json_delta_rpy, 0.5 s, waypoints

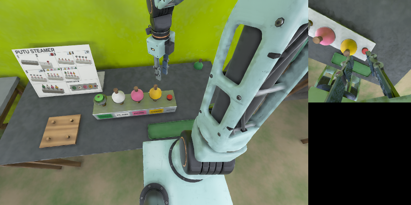R 403 61 1078, -6 -6 -100, 71 -71 0, 37. Base. Head -4 60. Camera -15 130 1530, 50 -4 -87, -8 -100 0

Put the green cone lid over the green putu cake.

{"arm": {"position": {"x": 117.9, "y": -133.7, "z": 2.4}, "rotation": {"roll": 5.0, "pitch": -4.9, "yaw": -9.1}}, "base": {"forward": 0.1, "left": 0.2, "turn_left": 0.0}}
